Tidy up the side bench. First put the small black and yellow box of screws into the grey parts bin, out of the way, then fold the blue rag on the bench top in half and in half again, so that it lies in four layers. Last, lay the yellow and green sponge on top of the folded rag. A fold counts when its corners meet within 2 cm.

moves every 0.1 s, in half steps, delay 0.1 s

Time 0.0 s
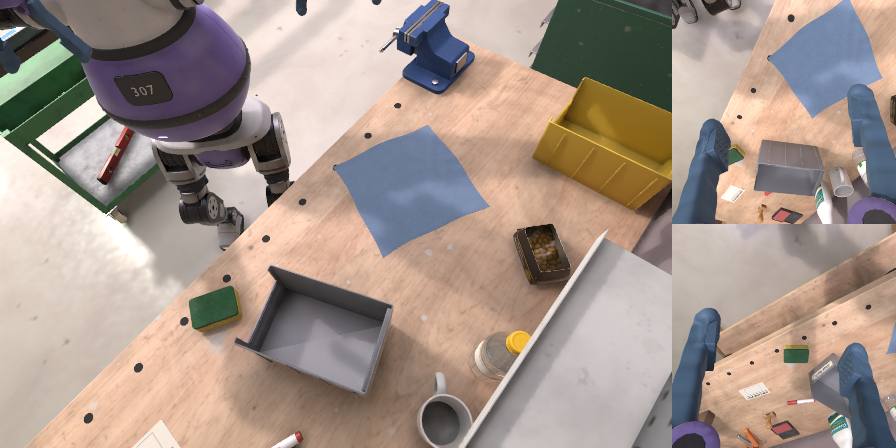C562 R383591376500600500600500507100e306558387 L492595400500600501600500506100e504566475

hold
L502500499
L507500496497498500500
L516502491493496498500
L525504487491494495500
L537504482486492493500e502508509
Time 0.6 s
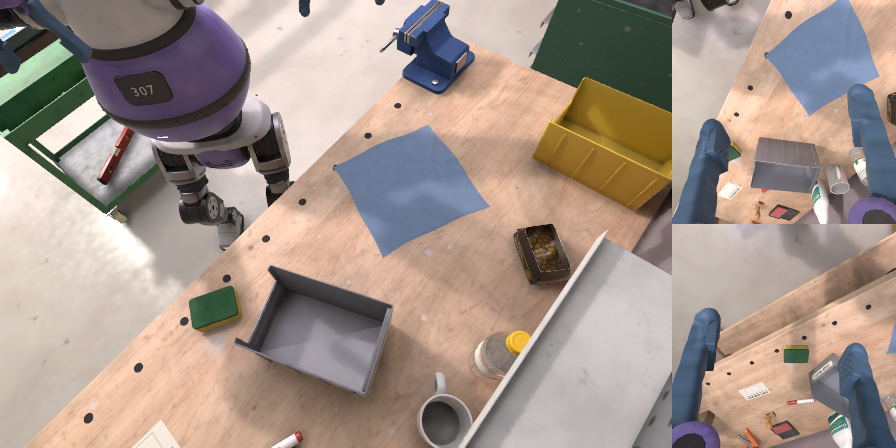C562 R382591376500600500600500507100e306558387 L494595398502600498600499508100e505567475

L550502476482490491500e503510513
L562502474478488490500e506516513
L576504473477486488500e509520514
L588502471476484484500e509524514
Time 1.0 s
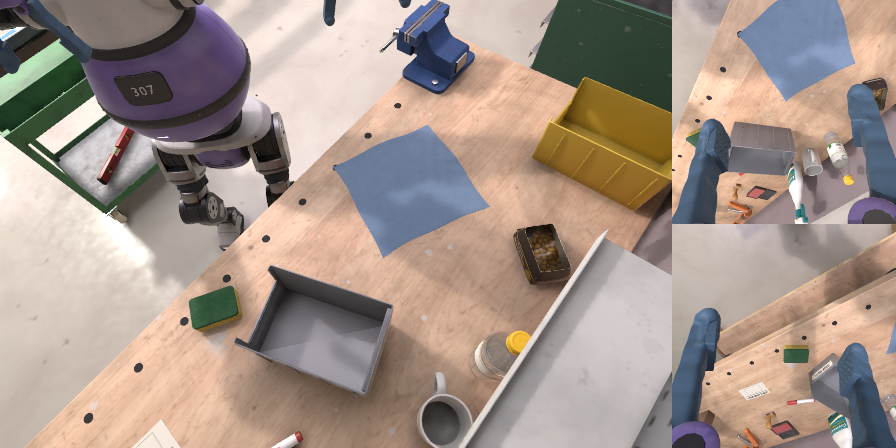C562 R382591376500600500600500507100e306558387 L506596393509598484598494517100e506570478

L598500470472484479500e510528515
L607500472471484478500e511530517
L618498476470484473500e512532514
L628498481471484469500e512536514
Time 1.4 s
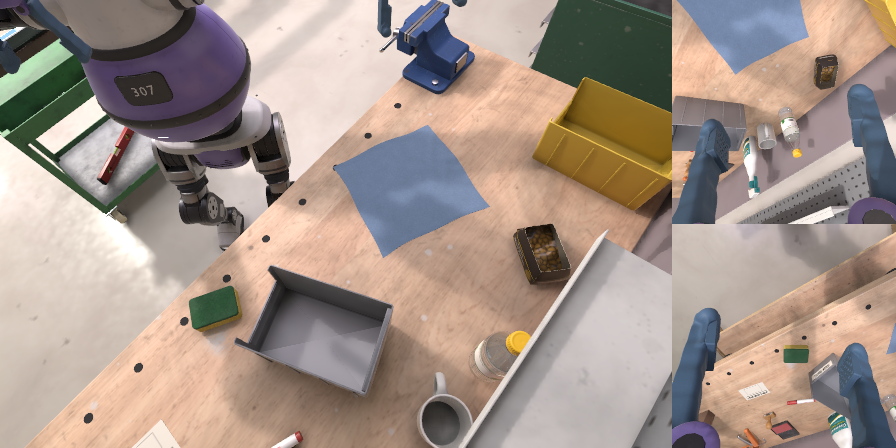C562 R382591376500600500600500507100e306558387 L532596386529589464593483533100e508577481

L633496485473484465500e513538510
L634494489475486461500e512540508
L633492493478488456500e511542504
L628490497481490453500e511544501
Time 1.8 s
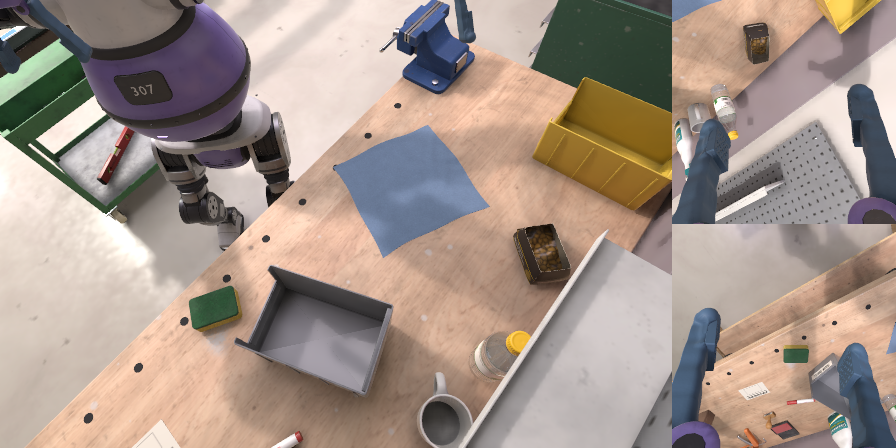C562 R382591376500600500600500507100e306559387 L558596384552572454583469546100e511586482

L621488495486494449500e512542498
L610486494492498447500e512542493
L595486488495502444500e511540488
L580484480501506442500e510540487
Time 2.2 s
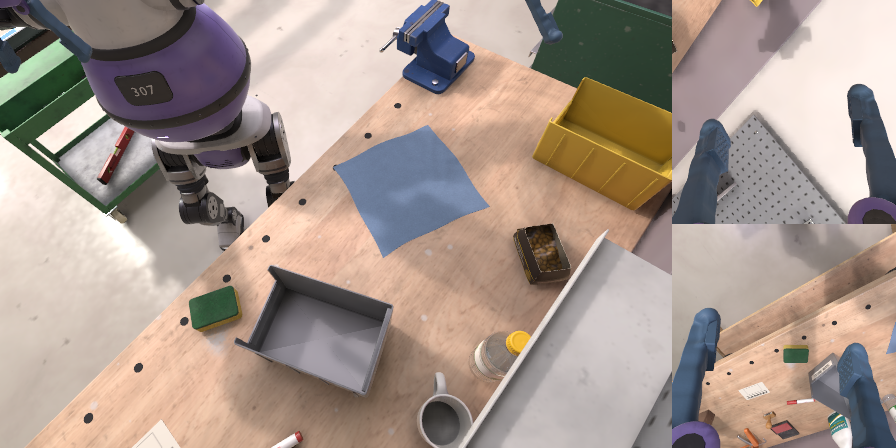C562 R383591376500600500600500507100e306559387 L584593383576543451565444552100e514596480

L562484471507510440500e510538478
L542484460511514438500e509534477
L522486448517518439500e508532472
Re502500499 L503488438523524437500e507526471
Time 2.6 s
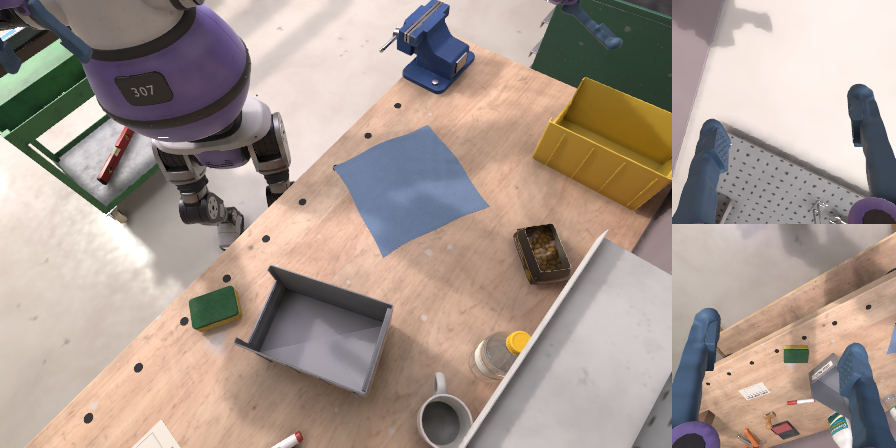C562 R383591376500600500600500507100e306558387 L596590375583510445538418542100e516603475

L486498428528526437500e506524469
L470504421531528440500e506518466
L458514415536530441500
L451522416540532442500
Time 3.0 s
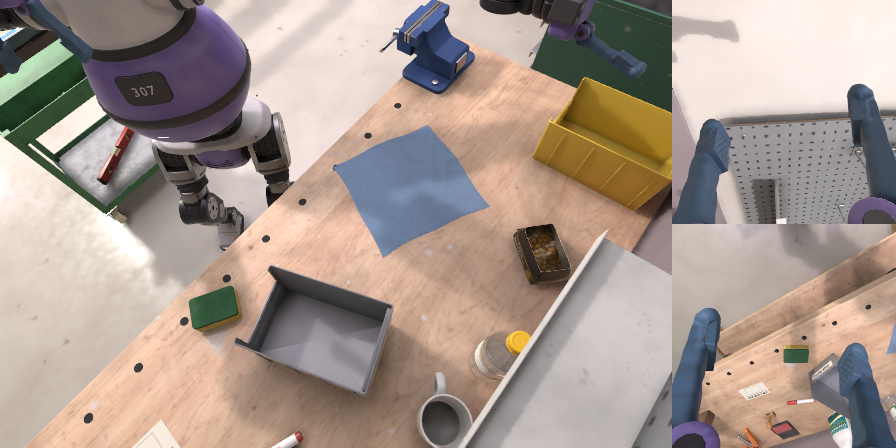C562 R383591376500600500600500507100e307559387 L592590359568488428501401517100e517608467

L444534421543532446500
L442542428544532447500e501500467
L446548436547530450500e500498466
L452554446548528452500e501500467
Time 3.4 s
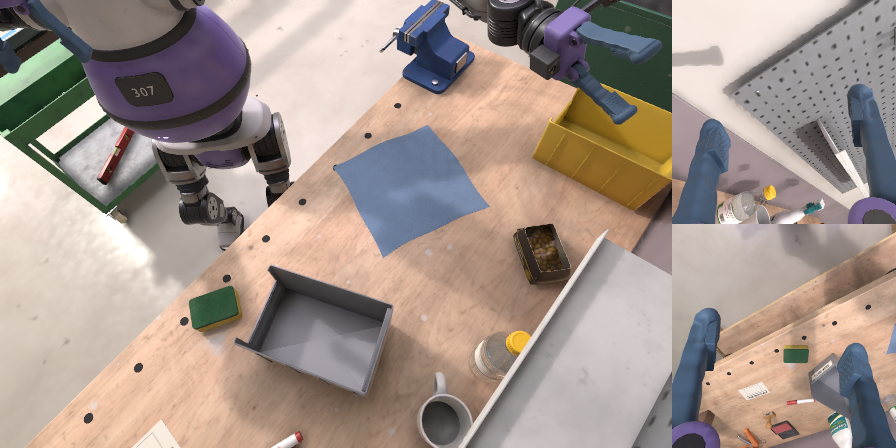C562 R383591376500600500600500507100e306558387 L579599341542493409457410487100e517608460

Re500500500 L456568454554528449500e499488467
L470566468551522455500e498482473
Re501498502 L478566480558522451500e498476473
L487566490558520454500e495476473
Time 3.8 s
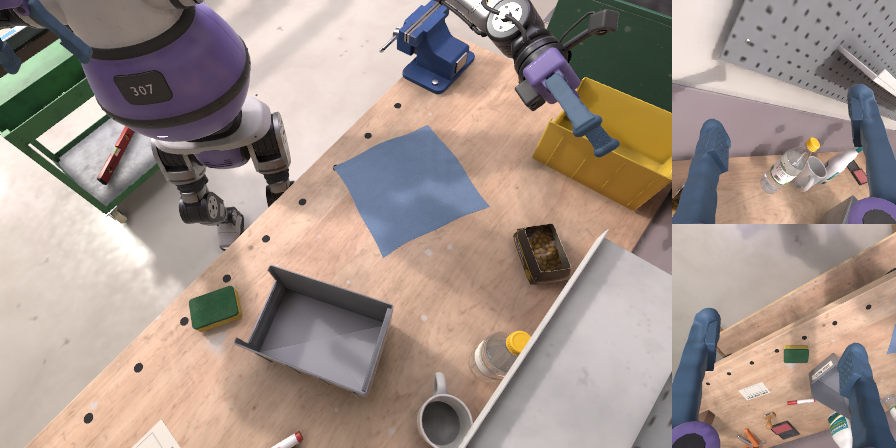C562 R383591376500600500600500507100e306558387 L572610333528513405431434471100e517606454

L504554505547512463500e496482480
L510546512542508470500e497484484
L514536517539506475500e497484484
L517530520535504476500e497486487
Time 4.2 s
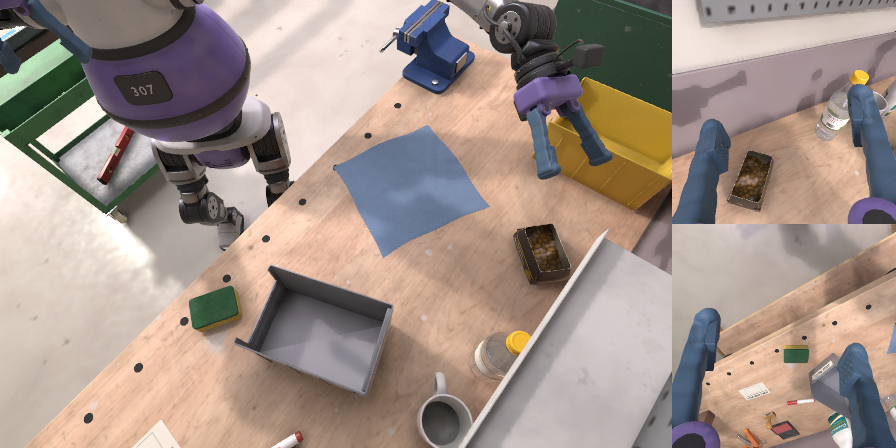C562 R383591376500600500600500507100e306558387 L573622335527540412413470460100e516602450

L518522521532502479500e497488490
L521516522527502482500e498488491
L517510517521500488500
L513510515515500490500
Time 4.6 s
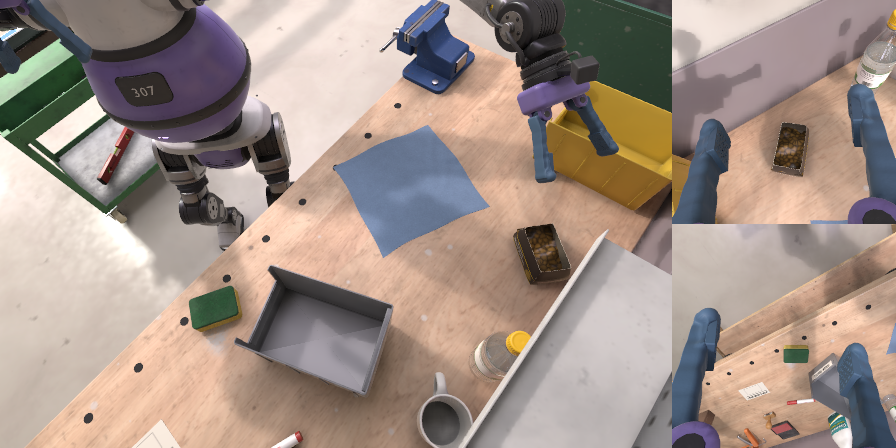C562 R383591376500600500600500507100e306558387 L578626340533555423410494457100e516599448

L509506511510500494500
L508502506507500496500
hold
L500500500
